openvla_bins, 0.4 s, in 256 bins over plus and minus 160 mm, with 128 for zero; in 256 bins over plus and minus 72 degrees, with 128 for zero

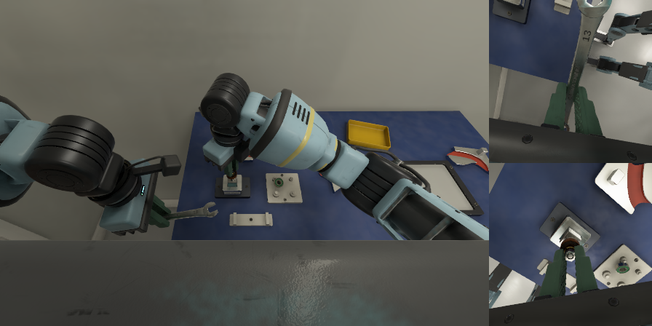R -33 13 544, -1 57 82, 61 -65 46, 13. L -160 107 427, 21 56 80, 7 81 -58, 12. Base. Head 0 54. Camera 552, 0 -59 -81

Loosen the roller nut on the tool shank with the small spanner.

127 127 128 129 83 65 20 128 128 128 128 128 128 0 128 128 128 128 128
